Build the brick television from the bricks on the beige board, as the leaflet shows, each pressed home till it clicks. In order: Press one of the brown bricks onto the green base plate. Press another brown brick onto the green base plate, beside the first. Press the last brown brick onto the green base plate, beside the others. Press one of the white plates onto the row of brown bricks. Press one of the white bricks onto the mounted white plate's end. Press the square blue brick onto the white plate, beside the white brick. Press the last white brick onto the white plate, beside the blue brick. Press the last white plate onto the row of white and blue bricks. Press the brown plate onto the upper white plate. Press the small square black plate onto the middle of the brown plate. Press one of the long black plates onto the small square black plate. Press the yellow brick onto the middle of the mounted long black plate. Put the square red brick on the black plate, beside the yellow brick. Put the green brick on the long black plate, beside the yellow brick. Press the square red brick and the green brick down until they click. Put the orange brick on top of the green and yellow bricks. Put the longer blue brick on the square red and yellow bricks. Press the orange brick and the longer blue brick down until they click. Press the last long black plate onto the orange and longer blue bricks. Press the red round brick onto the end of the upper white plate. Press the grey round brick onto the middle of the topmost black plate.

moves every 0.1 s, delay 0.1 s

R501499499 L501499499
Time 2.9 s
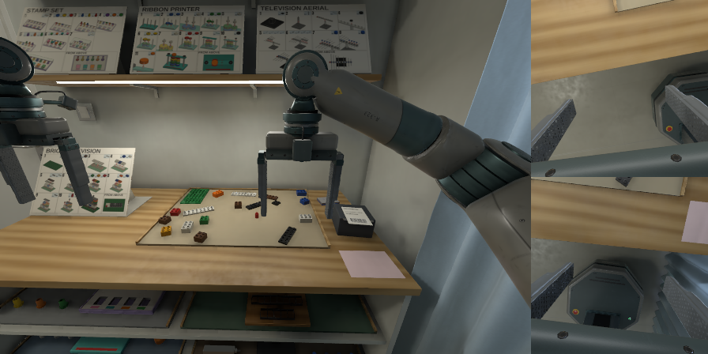C520 R516556342500600500600500493128e589526322 L385550344500600500600500493128e351521276 E504520

R501497499 L501497499
R501493499e499495501 L501493499e501494502
R501486499e499488501 L501486499e501487502
R501479498e499481501 L501478498e501479501
R501473498e499476500 L501472498e502475502
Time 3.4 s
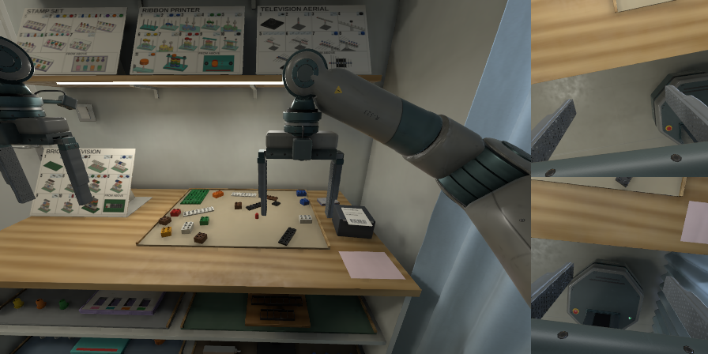C520 R516556342500600500600500493128e589526322 L385549344500600500600500493128e351520276 E504520

R501470498e498474500 L501469499e502473503
R501470499e498473500 L501469499e502472503
R501472499e498474501 L501471499e501473502
R501472499e499474501 L501471499e501473502
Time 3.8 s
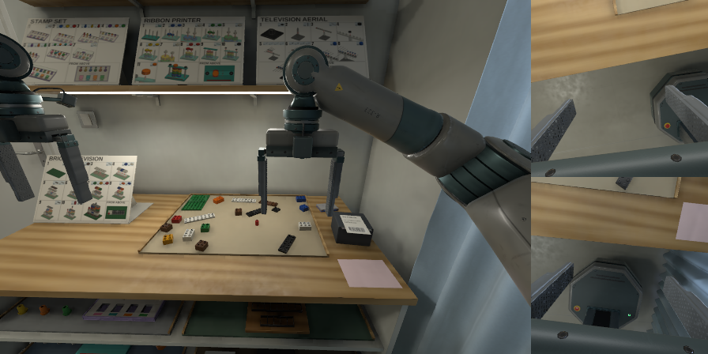C520 R516554342500600500600500493128e589526322 L385548344500600500600500493128e351520276 E504520

R501472499e499474501 L501472499e501473502
R501472499e499474501 L501472499e501473502
R501473499e499474501 L501472498e501473501
R501473499e499474501 L501472498e501474501
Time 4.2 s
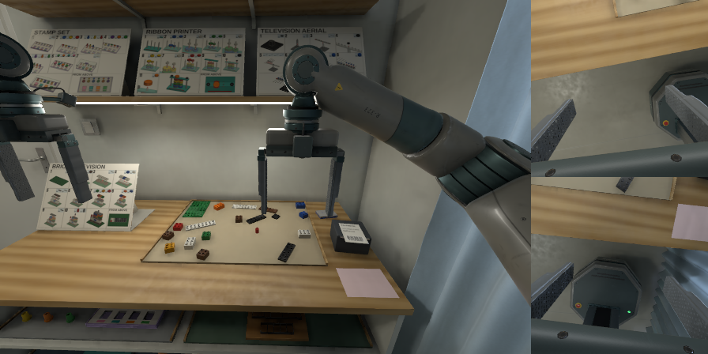C520 R516554342500600500600500493128e589526322 L385548344500600500600500493128e351520276 E504520

R501473499e499475501 L501473498e501474501
R501473498e499475501 L501473499e501474502
R501473498e499475501 L501473499e501474502
R501473498e499475501 L501473499e501474502
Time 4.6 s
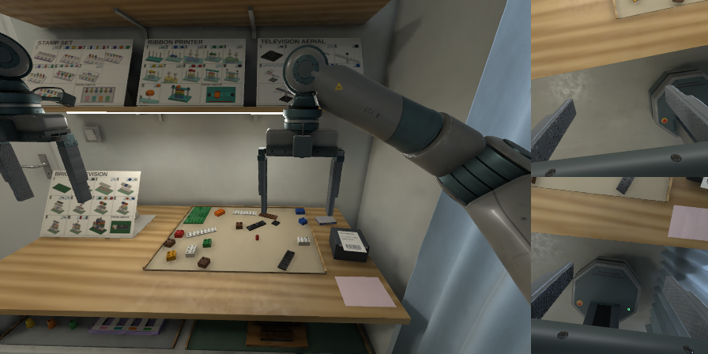C520 R516554342500600500600500493128e589524322 L385548344500600500600500493128e351519276 E504520

R501473499e499475501 L501473499e501474502
R501475499e499476501 L501475499e500475502
R501480499e500479502 L501479499e499477501
R501487499e500486502 L501486498e499484501
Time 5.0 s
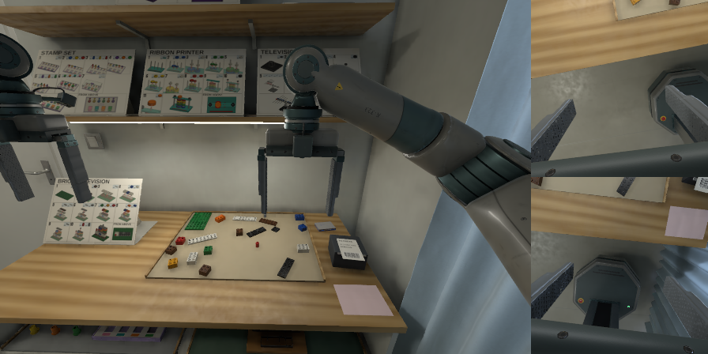C520 R516555342500600500600500493128e589525322 L385548344500600500600500493128e351519276 E504520

hold
hold
hold
L502498499
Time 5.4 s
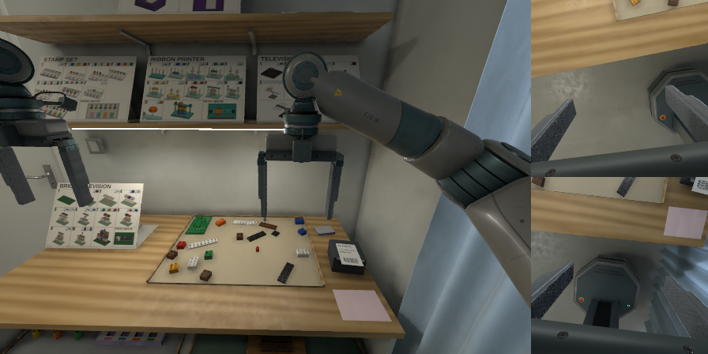C520 R516556342500600500600500493128e589527323 L385550344500600500600500493128e351521276 E504520

hold
hold
R501499498 B501500502
B503501508
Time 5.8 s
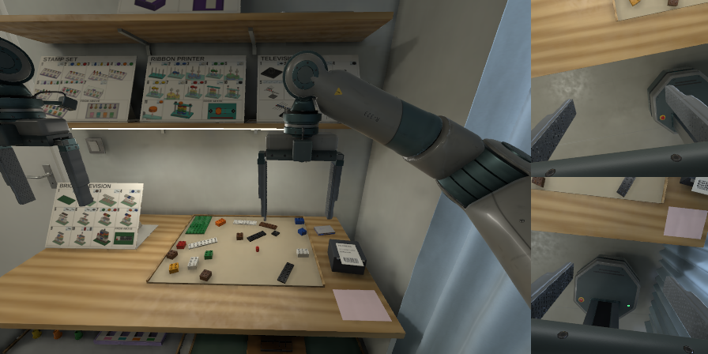C520 R516556342500600500600500493128e589527322 L385550344500600500600500493128e351521276 E504520

B506502517
B510504526
B514505536
B518507545
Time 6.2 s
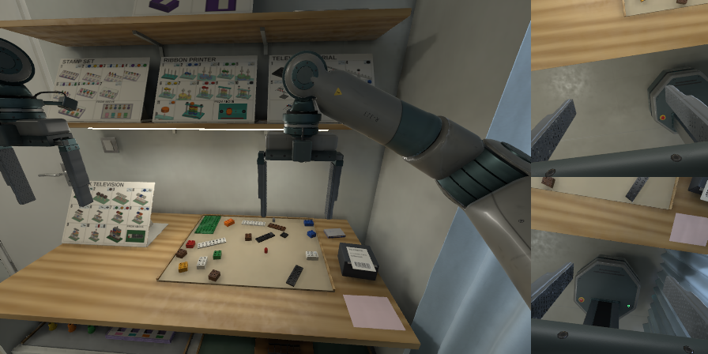C520 R515556342500600500600500493128e590527321 L385550344500600500600500493128e351521277 E504520

B521508554
B524509561
B526510568
B528512573
